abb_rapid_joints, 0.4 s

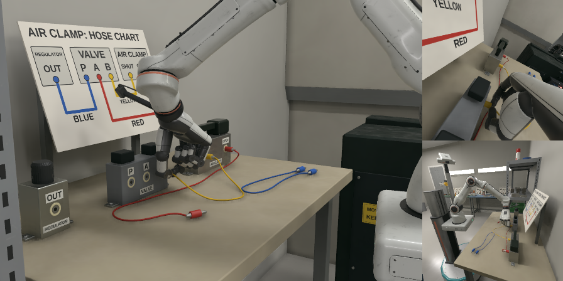R joints -6 32 95 -61 73 114, 668 -73 37, 18 1 -98, -21 -98 -5, 0, tips 25 54 154, 27 78 157, 9 64 89, -14 61 80, -31 60 72. Torso joints 497. Base. Camera 189 891 338, 35 -92 -19, -93 -36 0
MoveAbsJ [-5.8,32.1,95.4,-60.9,73.4,113.9], vmax, fine, tool0;
g_MoveTo 0.0;
Set_thumb [24.6,54.3,153.6];
Set_index [27.1,77.7,156.6];
Set_middle [9.3,64.0,88.7];
Set_ring [-14.2,60.9,79.5];
Set_little [-31.0,59.5,72.3];
Set_torso [496.9];
Set_base [0.0,0.0,0.0];

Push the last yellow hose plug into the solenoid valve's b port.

MoveAbsJ [-5.8,31.8,95.8,-60.9,73.3,113.9], vmax, fine, tool0;
Set_thumb [25.5,59.6,151.2];
Set_index [27.3,71.5,152.6];
Set_middle [9.3,63.5,90.6];
Set_ring [-14.3,60.6,80.4];
Set_little [-30.2,59.0,73.3];
